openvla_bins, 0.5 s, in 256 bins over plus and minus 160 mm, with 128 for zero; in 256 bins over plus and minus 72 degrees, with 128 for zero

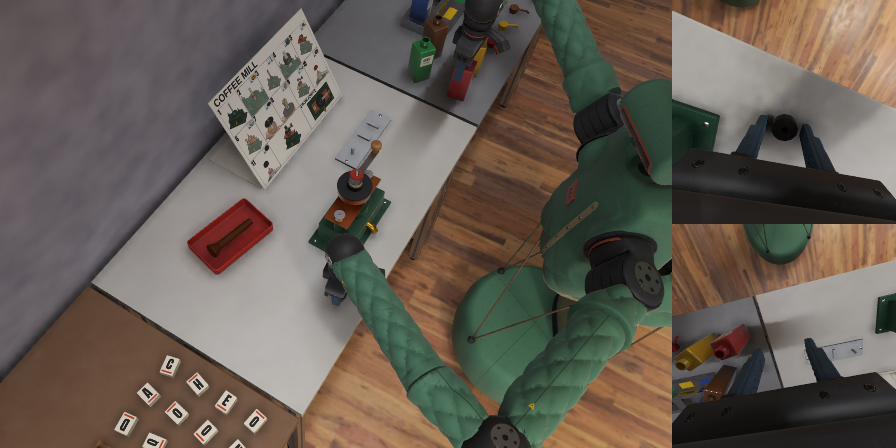R 336 -409 1562, -5 51 86, -51 73 -46, 56. L 11 171 1486, -4 51 86, -37 79 -49, 46. Camera 1384, 4 -51 -86

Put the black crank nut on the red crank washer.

128 128 128 128 128 128 131 128 128 129 128 128 128 19
